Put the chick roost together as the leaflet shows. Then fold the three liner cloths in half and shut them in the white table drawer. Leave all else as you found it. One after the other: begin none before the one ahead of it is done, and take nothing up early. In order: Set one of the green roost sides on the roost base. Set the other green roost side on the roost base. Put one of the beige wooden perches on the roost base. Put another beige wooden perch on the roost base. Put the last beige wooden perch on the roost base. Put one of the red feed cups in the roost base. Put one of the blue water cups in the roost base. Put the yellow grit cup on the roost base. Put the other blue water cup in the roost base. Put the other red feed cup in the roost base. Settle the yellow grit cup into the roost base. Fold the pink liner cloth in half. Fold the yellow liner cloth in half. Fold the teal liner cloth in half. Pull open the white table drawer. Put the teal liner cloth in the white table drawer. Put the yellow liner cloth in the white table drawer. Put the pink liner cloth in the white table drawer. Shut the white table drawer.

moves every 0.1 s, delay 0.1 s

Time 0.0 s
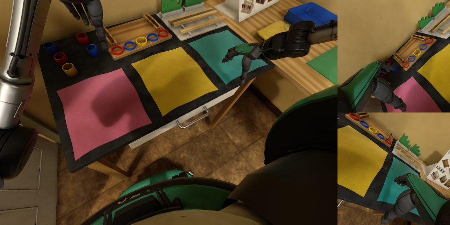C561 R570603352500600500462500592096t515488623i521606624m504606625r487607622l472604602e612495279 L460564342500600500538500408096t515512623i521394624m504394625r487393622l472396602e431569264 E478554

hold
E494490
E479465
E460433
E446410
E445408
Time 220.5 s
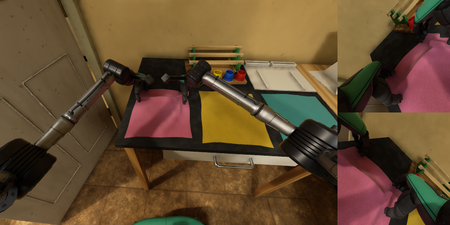C550 R519618372500600501487499599065t515506624i521586625m504587625r487587621l473586610e582573286 L473617374500600502470502404062t514491624i521414625m504414625r487413621l472411609e426579276 E497542

R501505500m500500501l500502499 L499505500
Rl500503499 Lt502503500
Rt500501501l500503499
R501504499l499503499 Lt502504501
Rt501502501
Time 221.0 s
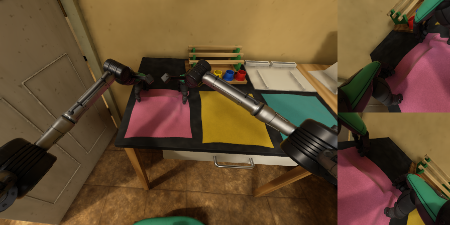C550 R519617372500600502487498599065t515506624i521586625m504586625r487587621l473587610e582573286 L473617373500600502470502404062t514491624i521414625m504414625r487413621l472411609e426579276 E497542

hold
Lt502505500
hold
Ri500498501r500497500l499501499 Lt502506500
Rt500504499i500496500m500498499r500493500l499497499
Rt501511499i500493500m500496499 L500505499t501500500i500504500m500504500r500504500l500502500
Rt501522498i500488499m500493499l500497499 Lt501498500i500505500m500505500r500505500l500503500
Rt502532495i500484498m500490499r500496500l500497499 Lt500497500i500505500m500505500r500505500l500503500
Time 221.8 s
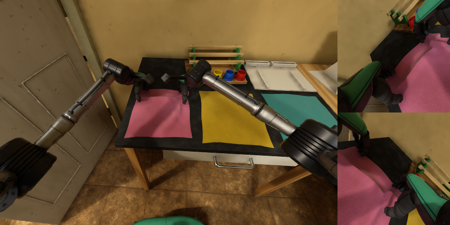C550 R519617372500600501487499599061t515508624i521582625m504586625r487582621l472583610e582573285 L473617374500600502470502404062t515491625i521414625m504414625r487414621l472412609e426579276 E497542

Rt502532494i500485498m500490499r500495500l500495500 L499504500t501497500i500505500m500505500r500505500l500504500
Rt502527493i500486498m500488499r500491500l500491500 Lt501496500i500505500m500505500r500505500l500504500
Rt501515495i500489498m500487499r500489500l500490500 Li500505500m500505500r500505500l500504500
Rt501509498i500490498m500487499r500490500l500490500 L500505500i500505500m500505500r500505500l500504500
R501503499t501506499i500492498m500489499r500491500l500492500 L500504500i500505500m500505500r500505500l500504500
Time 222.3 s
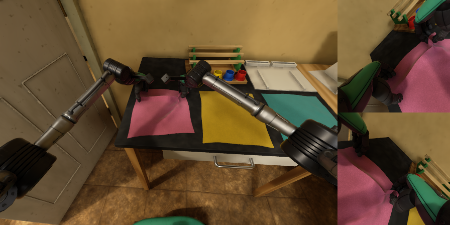C550 R519618372500600502487498599007t517544618i521560623m504571624r487571621l472573609e582573285 L473617373500600501470501404053t514490625i521423625m504422625r487422621l472418609e426579275 E497542

R500504500t501507498i499491498m500491499r500493500l500493500 Lt501495500i500505500m500505500r500505500l500504500
Rt501508497i499489497m500492499r500494500l500494500 Lt501495500i500505500m500506500r500505500l500504500
Rt501509496m500492498r500495500l500495500 Lt501494500i500505500m500506500r500505500l500504500
R501505499t501510496i500488496m500492498r500496500 Li500505500m500506500r500505500l500504500
Rt501511496i500487496m500495499r500497500l500497500 Lt501499500i500505500m500506499r500505500l500504500
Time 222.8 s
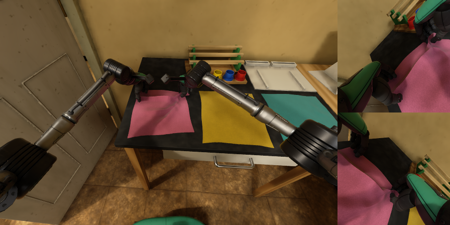C550 R519618372500600502487498599000t517545619i520559624m504560623r487560622l472562609e582573285 L473617373500600502470502405046t514490625i521431625m504427626r487430621l472425609e426579276 E497542

Rt501512495i500486495m500495499r500497500 Li500505500m500504499r500505500l500505500
Rl500497500 L499505500i500505500m500501499r500505500l500505500
Rt501513495i499485495m501495499r500498500 Li500505500r500505500l500505500
R500505500 Li500505500r500505500l500506500
Rt501514494i499484495m501494498r500498500l501499500 Li500506500r500505500l500506500
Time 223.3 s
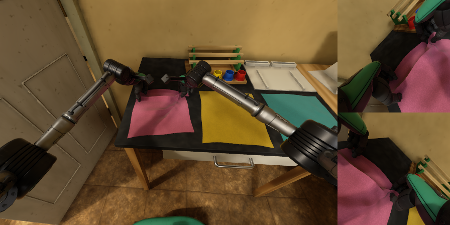C550 R519618372500600503487497599000t517546619i521559625m504558624r487556622l472557609e582573285 L473617373500600502470502404039t514489624i521438626m504430625r487438621l472432610e426579276 E497542

Rl501498500 Li500506500r500505500l500506500
Rt501515493i499483494m500494498r500498500 Li500507499r500505500l500506500
Rt501516493 Lt501493500i500505499r500499500l501502500
Rm500494498l500499500 Lt501480498i499510496m500504499r500498500l501501500
Ri498483493m500493497r500499500l500499500 Lt502469494i499516494m500507498r500498500
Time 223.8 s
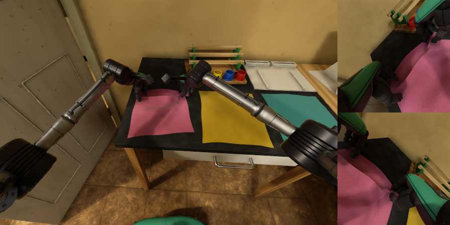C550 R519617372500600503487497599000t518545620i522558625m504557624r487553622l473555609e582573285 L473617374500600502471502404038t514489625i521442627m504430625r487445622l472441610e426579275 E497542

Rt501517492 L499504501t503464491i499516493m500509498r500501500l500502500
R500506500i499482493r500499500l500499500 L500503502t503471491i499512495m500508498r500504500l500504500
Li499511496m500507499r500505500l500505500
Lt503481493i499513495m500506499r500505500l500505500
L499502501t503479493i501515495m500505500r500505500l500505500
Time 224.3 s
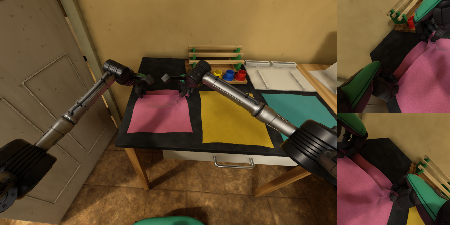C550 R519617372500600502487497599000t518545620i522558626m504556625r487552622l473554609e582573285 L473618373500600502470502404005t514467622i518453623m504441622r487446622l473444610e426579275 E497542

L499503501t504478492i500515493m500504500r500504500l500504500
Lt503477492i498515493m500504500r500504500l500504499
Lt503476491m500504499
Lm500504499
Lt503476490m500505499
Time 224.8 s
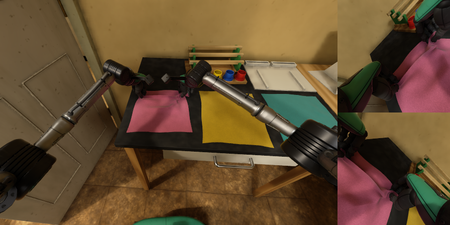C550 R519617372500600503487497599000t518545620i522558626m504556625r487552622l473554609e582573285 L473618373500600502470502404000t515465622i522453625m504447623r487452622l472451609e426579275 E497542

hold
Lt503475490
hold
hold
R500503500497499499500 L500500503499498500500
R501500501496498499500 L500497504498496500500m501504498
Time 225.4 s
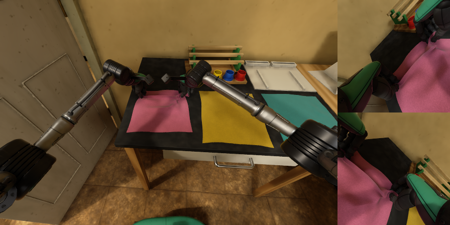C550 R519617372500600502487498599000t518545620i522558626m504556625r487552622l473554609e582573285 L473617373500600502471502404000t515465623i522453625m504448623r487453622l472451609e426579275 E497542

R503498502r500499500 L500495506t503475490
R505495503499499500500m500493497 L500493508
R507495504t500518492 L499494509m500504498
R506497505l500499500 L499496510500500500500
R504500504i497482493m501493497 L499500509m500505498
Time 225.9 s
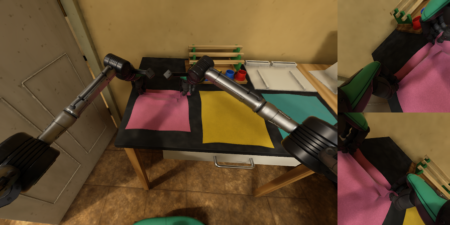C550 R521616373500600499485501599000t518545621i523558626m504556625r487551622l473554609e582572286 L473615376500600500474500404000t515463623i522452625m505449623r487453622l472451609e428577277 E497542

R502501503 L499502508
Rr500499500
R501501501t501519491i498481492m500492496 L499501501t503476489
hold
hold
R501496500500501500500t501518492i499481493m501493497 L500497500500501500500t503477490m500504498
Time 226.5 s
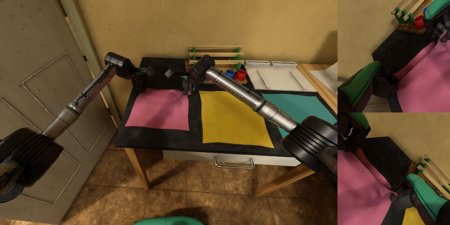C550 R521616374500600499484501599000t517545621i521559626m504556625r487550622l473553609e582571286 L473615379500600500474500403000t515463623i522452625m504449624r487453622l472451609e430575279 E497542

R501491500501502500500t500507497i500491496m501501499r499508501l498507501 L500494500500502501500t502488496i498504498m500496501r499491501l497492502
R501487500501502500500t499485503i501509500m500515501r499521501l498516502 L499489500t501509501i500484502m500481502r498478502l497480503
R500486499t498469503i501520499m500520500r499529500l499525501 L499487499t500525502i501468501m500477501r499469501l500468500
R499485498t498466503i500520500m500517500r501522499l500520500 L500483497t501529502i499473500m500476501r500474499l502475499
R498484495t499479501i500516500m500514500l500515498 L501484493t500518500i499486498m500486500r502486498
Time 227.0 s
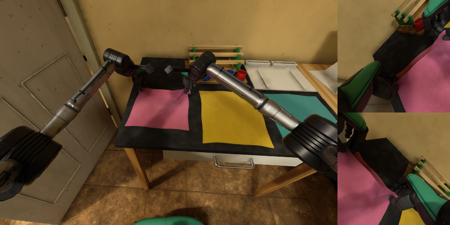C550 R522612374500600500487500599020t516532623i521567626m504568626r486570623l470569611e582570286 L472612379499600500472500404021t515471624i522437627m504433625r486432624l469431612e429574280 E497542

R497487488i500507500m500508500r501505499l502508498 L500488487t500506500i499493499m500492500r502494499l502494499
R496493481 L500494480
R495503473m500501500 L499501472r500499500
R495509469 L499508467
R496508478 L498508476
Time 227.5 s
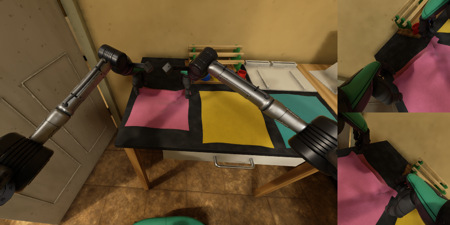C550 R520607367500600500487500599056t515511624i521582626m504582625r487582621l472584609e586571284 L473607371500600500472500404055t515489625i521418626m504418625r488417622l473416609e424577276 E497542

R499503491 L499503490
hold
hold
hold
hold
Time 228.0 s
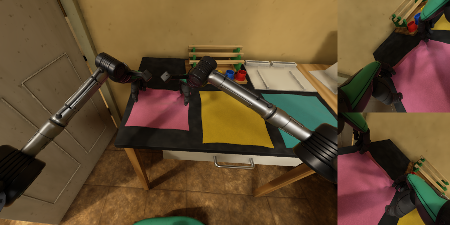C550 R519609361500600500487500599056t515511624i521582626m504582625r487583621l473584609e588573282 L472609365500600500472500404055t515489625i521418626m504418625r487417622l473416609e421580272 E497542

R498503500 L500504500
R496510501 L500511500500499499500
R495516501501500500500 L500517500500498499500
R495517500 L499519500
R496515499 L500516500
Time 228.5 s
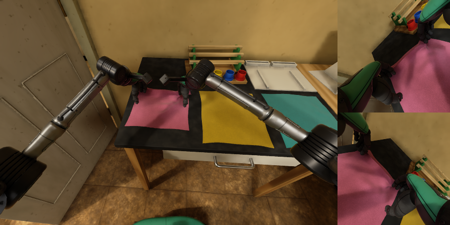C550 R518613361500600500487500599056t515511624i521582626m504582625r487583621l473584609e587574282 L472613365501600500473500404055t515489625i521418626m504418625r487417622l473416609e421581271 E497542

R499512500 L500513499
R500509500 L500509499
R500506500 L500507499
Rt501501500
R500505500 L500506500
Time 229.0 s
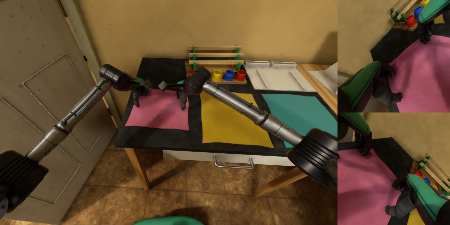C550 R517617362500600501487499599056t514511624i521582626m504582625r487583621l473584609e585576282 L472617366501600501474501403055t515488624i521418626m504418625r487417622l473416609e422582270 E497542

R500504500t501501500 L500505500
hold
Ri500499500 L499504499
R500503500t501502500
Lt501500500
hold
Lm500501501
L500504500i500501500
Rt502502501 Li500501500
Rt501506500i500495500m500495500r500495500l500495500 Lt500495500i500505500m500505500r500505500l500504500
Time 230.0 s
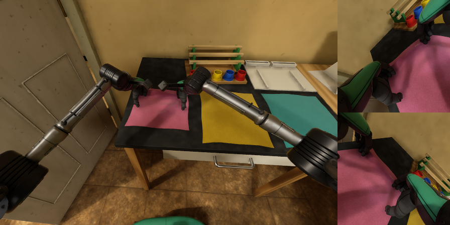C550 R517617362500600501487499599056t514511624i521582625m504582625r487583621l473584609e585576282 L472617365501600501474501403055t515489624i521418626m504418625r487417622l473416609e422582270 E497542

Rt501505500 Lm500505500
Ri500495500m500495500r500495500l500495500 Li500505500m500505500r500505500l500504500
Rt501505500i500495500m500495500r500495500l500495500 Li500506500m500501500r500505500l500504500
R500502500t501501500i500495500m500495500r500495500l500495500 L499504499t500495500i500506500r500505500l500504500
Ri500494500m500495500r500495500l500495500 Li500506500r500506500l500504500
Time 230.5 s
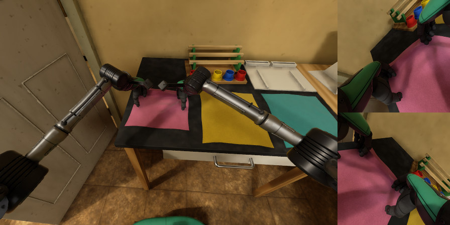C550 R517617362500600501486499599051t514512625i521578626m504576626r487575621l472577609e585576282 L472617365501600501474501403049t515487625i521426626m504419626r487425622l473422609e422582270 E497542

R500503500i500494500m500495500r500495500l500495500 Lt500495500i500506500m500501500r500506500l500504500
Ri500494500m500495500r500495500l500495500 Lt500495500i500507500m500501500r500506500l500504500
Ri500493500m500495500r500496500l500495500 L499503500t500494500i500507500r500506500l500504500
Ri500493499m500495500r500496500l500495500 Lt500494500i500508499r500506500l500504500
Rt500501500i500497499m500495500r500496500l500495500 L500504499t500494500i500504499r500506500l500505500
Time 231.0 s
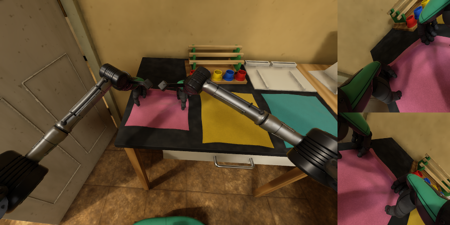C550 R517617362500600502487498599045t515511624i521574626m504568625r488568621l472569609e585576281 L472617365501600501474501403042t515482625i521431627m504419626r487434622l473428609e422582270 E497542

Rm500495500r500496500l500495500 Lt500494500r500506500l500505500
R501503499m500494500r500496500l500495500 Lt501493500r500506500l500505500
Rm500494500r500496500l500495500 L499503500t501493500r500506500l500505500
Rt500503500m500499499r500498500l500497500 Lt501492499r500506500l500506500
Rt501515498i500494499m500496498l500502500 Lt501490498i500504499m500503499r500491499l500496500
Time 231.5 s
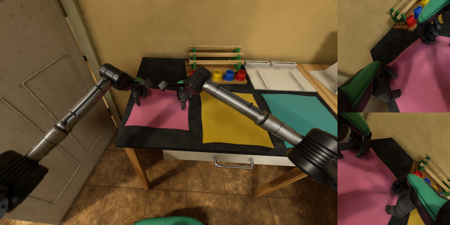C550 R517617362500600502486498599041t515512624i521572625m504563626r488562621l472561609e586576281 L472617365501600500474500403037t515479625i521435625m504419626r487443622l472436609e422582270 E497542

Rt502527495i500488498m500493497 Lt502478494i499510497m500506499
Rt503534492i499484496m500491497 Lt503471490i499515495m500509498
Rt502527492i499485496m500491497r500497500l500498500 Lt503475491i499513496m500509499r500497500l500499500
R500501500t501516495i500490497m500492498r500494500l500494500 L500502499m500508499r500501500l500501500
R500501499i500491498m501492499r500494500l501494500 L500502498t501490496i500509497m500507499r500503500l500503500
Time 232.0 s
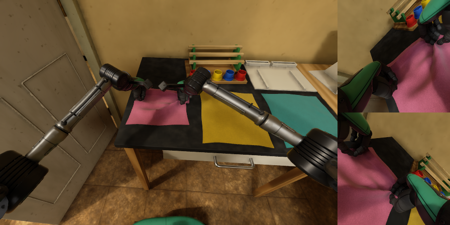C550 R517618362500600501486499599000t517542619i520558622m504555623r488560621l472562609e586576281 L472617365501600500474500404004t516454618i520445623m504425624r487434621l472432610e422582270 E497542

R500502499t501511496i500490498m501491498r500494500l501494500 Lt501490495i500511496m500506499r500503500l500504500
Rt501513495i500489497m501490497r500495500l500495500 L499502499t499513505i501496502m500499501r500501500
Rt501514495i500489497m500489497r500496500l500496500 L499502500t499510506i500499502m500502502r500504500l500506500
Rt501516494i499488496m500488496r500496500l500496500 Ll500506500
Rt501517493i499487496m501488496r500497500l500497500 Lt500501502i500501501m500503501r500504500l500506500
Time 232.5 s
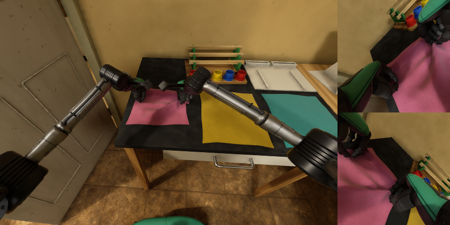C550 R517617362500600502487498599000t517540621i521556624m503553625r487551622l472553609e586576281 L472617365501600501474501404010t515462623i521445624m504429625r487438621l472438610e422583270 E497542

Rt501519492i499486495m502488495r500496500l500496500 Lt500497501i500503501m500504501r500504500l500506500
Rm502488495 Li500504500m500505500r500504500l500506500
Ri500487495m501487495 Lt500495500i500505500m500505500r500504500l501506500
Rt502521491i500486494 Lt500493499i500506499m500501499r500504500l501506499
Lt500493499r500504500
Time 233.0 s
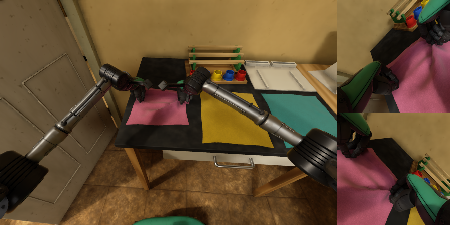C550 R517617362500600502486498599000t517539622i521554625m501550626r487547622l472549609e586576281 L472617365501600501474501404005t515461625i521448626m504432626r487445621l472448610e422582270 E497542

Rt501523490i499485494 Lt500493499r500505500
R500505499 Lt500491497i499506498m500502500r500501500l500495500
Lt502482493i499511496m500505499l499495500
L499502501t501485494i499509497m500505499r500498500l500495501
Rt501524490 L500499502t501494497i500501499m500505500r500496500l500495501
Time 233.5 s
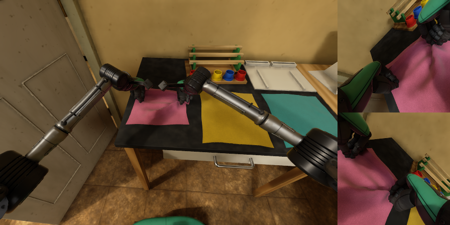C550 R517617362500600502486498599000t517539622i521554625m502550626r487547622l472549609e586576282 L472617365500600500474500403000t515458625i521450625m504435624r487448621l472446609e422582270 E497542

L500494505t501506499i500493501m500504501r500493500l500493500
Ri498485494 L500490507t501509500i500491500r500493500l500495500
Rt501524489 L500490510m500502500l500496500
Ri499484493 L500494515m500501500
Rt502524489 L500498515t500501500
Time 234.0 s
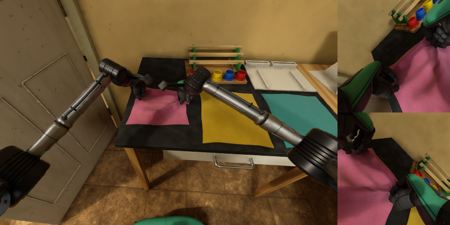C550 R517617362500600502486498599000t517540623i520554625m502549626r487547622l472549609e586576281 L472614368500600500474500404009t515465624i521443626m504440625r487440621l472439609e423581272 E497542

L500499513
L500499508
hold
hold
Lt500503500
Lt498516500
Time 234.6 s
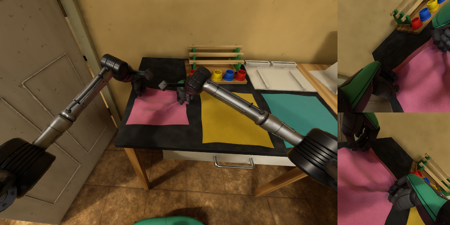C550 R517617362500600502487498599000t519539623i524552625m502549626r487547622l472549609e586576281 L472614372500600500474500403010t515466624i521441626m504440625r487440621l472438610e426579275 E497542

Lt496525501
Lt496524501
Lt497516501
Lt498511500
Lt498510499
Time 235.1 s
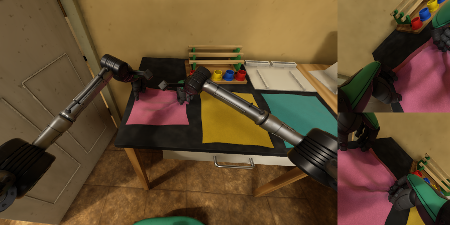C550 R517617362500600502487498599000t519539623i524552625m502549626r487547622l472549609e586576281 L472614372500600500474500403037t511493626i521441626m504440625r487440621l472438610e426579275 E497542

Lt498511498
Lt499509498
hold
hold
L501503500500499500500t500501500
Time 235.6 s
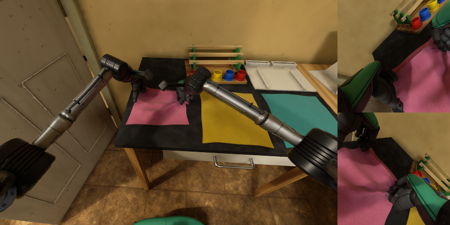C550 R517617362500600502487498599000t519539623i524552625m502549626r487547622l472549609e586576281 L472614372500600500474500403051t509507624i521441626m504440625r487440621l472438610e426579275 E497542

L503507501500497501500
L504510501500496501500
L504510501
L502509500
L501507500
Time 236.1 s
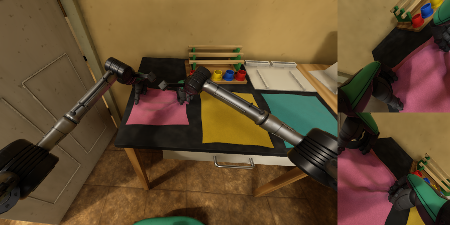C550 R517617362500600502487498599000t519539623i524552625m502549626r487547622l472549609e586576281 L473617373499600500478500403052t508508624i521441626m504440625r487440621l472438610e427580275 E497542

L500506499
L500506499499500500500
L500505499
hold
hold
L500504499
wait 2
Lt502494500
Lt503483502
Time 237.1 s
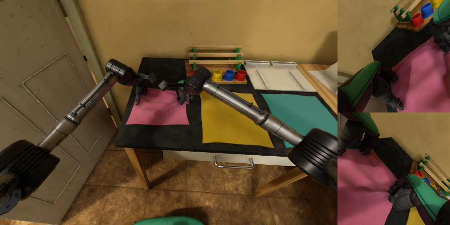C550 R517617362500600502487498599000t519539623i524552625m502549626r487547622l472549609e586576281 L473617373500600501478501402051t508508624i521442625m504441625r487440621l472438610e427580275 E497542

Lt503473503
Lt503473501
Lt504472499
Lt505471498
Lt505472496
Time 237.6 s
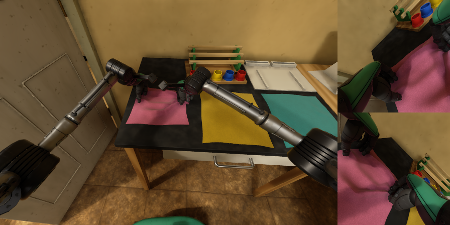C550 R517617362500600502487498599000t519539623i524552625m502549626r487547622l472549609e586576282 L473617372500600500478500402031t511487626i521441626m504440625r487440621l472438610e428580275 E497542

Lt505472494
Lt506472492
Lt505476491
Lt503489496
Lt501496499
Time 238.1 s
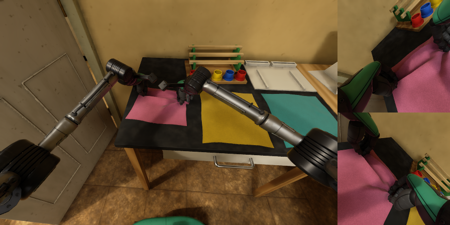C550 R517617362500600502487498599000t519539623i524552625m502549626r487547622l472549609e586576281 L473617373500600500478500402000t517451620i521442625m504441625r487440621l472438610e428580275 E497542

Lt501499500
L499503501t498517504i500497500m500498500r500499500l500498500
R499503499 L499498501t498522504i500491500m500491500r500493500l500493500
R499501499 L499493500t499524503i499483500m500484500r500488500l501491500
R499498499499500500500 L499488498t500525501i499479500m500481500r501489500l500488500
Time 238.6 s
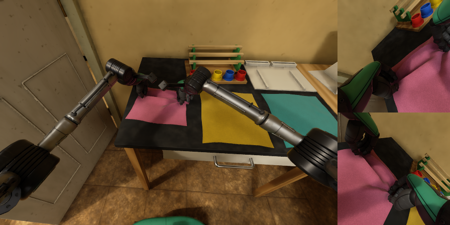C550 R517617362500600501487499599000t519539623i524552625m502549626r487547622l472549609e586576281 L473617372500600500478500402016t515467624i521436625m504436625r487435621l472434610e427580275 E497542

R499496498 L499487496t500520500i500483500m500485500r501487501l500485500
R499493499 L500491495t500519500i500485500m500485500r500486501l500481499
R500492500i495486494 L500495495t500513500i500489500m500488500r500486500l500485498
Rt501524489 L500498496r500488499
Li500498500r500493499l500497499
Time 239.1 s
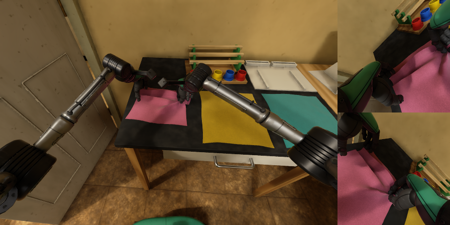C550 R517614361500600501487499599000t517540623i524552625m502546625r487547622l472549609e586575282 L473612370500600500478500403070t515495624i521410625m504411625r488414622l472410608e426579275 E497542

Ri496485493
Ll500499500
hold
hold
hold
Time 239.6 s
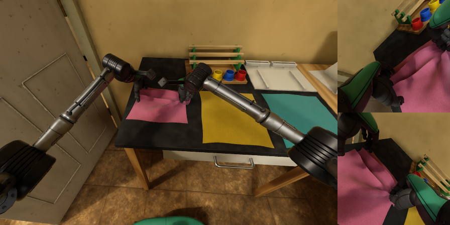C550 R517614361500600501487499599000t516542623i517554626m503546625r487547622l472549609e586575282 L473612370500600500478500403073t515497624i521410625m504409625r488409621l472408608e426579274 E497542

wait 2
Lt500498500i500502500m500501500r500502500l500503501
L500502500t500494500i500507500m500507500r500507500l500508501
L501504499500501499500t500494500i500506500m500511500r500505500l500508501
L502505499501502499500t500494500i500505500m500505500r500505500l500506500
L502505499t500495500i500505500m500505500r500505500
L501506499t500495500
L501506499t500495500m500502500r500507500l500504500
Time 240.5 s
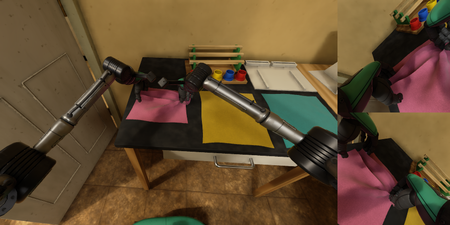C550 R517614361500600501487499599000t516542623i517554626m503546625r487547622l472549609e586575282 L474614370501600501476501403055t515489624i521418625m504419625r488418621l472417609e426580274 E497542

L501506500t499500500r500503500l500502500
L501507500t499500500r500499500l500499500
L500506500r500498500
L500505500t500499500
L500504500
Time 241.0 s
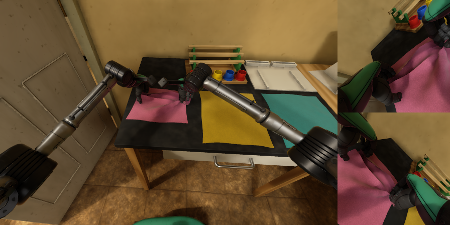C550 R517614361500600501487499599000t516542623i517554626m503546625r487547622l472549609e586575282 L474617370501600501476501403052t515487624i521420625m504420625r488420621l472418609e426581273 E497542

hold
R500500500 Lm500500501
Lt501498500
hold
L500503499
Lt501497501m501500501
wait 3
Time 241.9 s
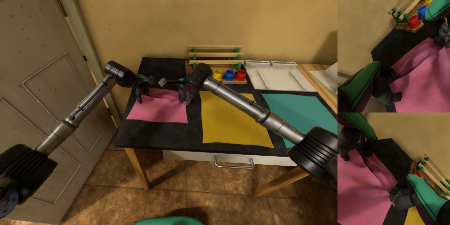C550 R517614361500600501487499599000t516542623i517554626m503545625r487547622l472549609e586575282 L474617370500600501476501403051t515487625i521420625m504420626r488420621l472418609e426581273 E497542

Lt501495499i500504500m500505499r500504500l500505500
Lt500494499i500505500m500506499r500505500l500506500
Lr500505500
L500503500t501496500i500501500m500501500r500505500l500504500
Lt501484498i500506499m500503499l500503500
Lt502473495i500512498m500506499r500503500l500503500
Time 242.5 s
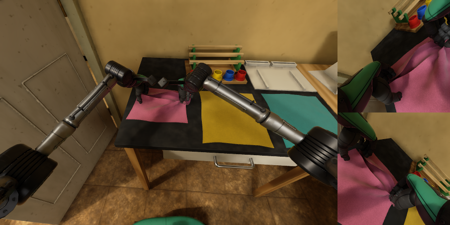C550 R517614361500600501487499599000t516542623i517554626m503545625r487547622l472549609e586575282 L474617370500600501476501403047t514486624i520424625m504424625r488426621l472424609e426581273 E497542

Lt503467492i500515497m500508498
Lt502478494i500512498m500508499r500505500l500505500
Lt500496499i500506499r500507500l500507500
Lt499507503i500502500r500507500l500507500
Lt499507503i500502500m500503500r500506500l500506500
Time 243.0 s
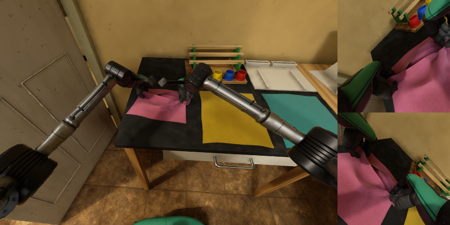C550 R517614361500600501487499599000t516542623i517554626m503545625r487547622l472549609e586575282 L474618370501600501476501403007t517457619i521437623m504433624r488432621l472430609e426581273 E497542

L500502499t499506503i500501501m500502501
L500503499t500505502i500500501
Lt500504502r500502500l501502500
Lt500504501m500502500r500502500
Lr500502500l500502500
Lt500504501m500502501
Li501499501m500501501
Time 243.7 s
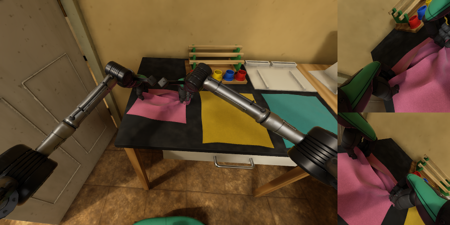C550 R517614361500600501487499599000t516542623i517554626m503545625r487547622l472549609e586575282 L474617370501600502476502403015t515467623i520438624m504435624r488440622l472438609e426581273 E497542

Lt500504501
Lr500501500l500501500
Lm500502500
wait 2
Lt500498500i500502500
Lt501488497i499507498m500505499
Lt502478492i499512496m500508498r500501500
Lt502477491i499513495m500509497r500502500l500501500
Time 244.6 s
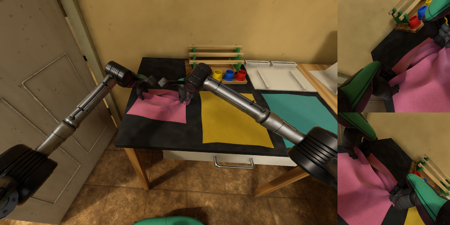C550 R517614361500600501487499599000t516542623i517554626m503545625r487547622l472549609e586575282 L474617370501600502476502403009t516462622i521440624m504436625r488441622l472440609e426581273 E497542

L499503498t501486494i500510497m500508498l500502500
Lt501490496i500509497m500506498
Lt500492498i500508498r500502500
Lt499495499i500507498m500505499l501501500
Lt499498500i500506499m500504500r500502500
Lt499500500i500504499l500502500
Lt499501500r500502500
Lt499496499i500505499m501505499l500502500
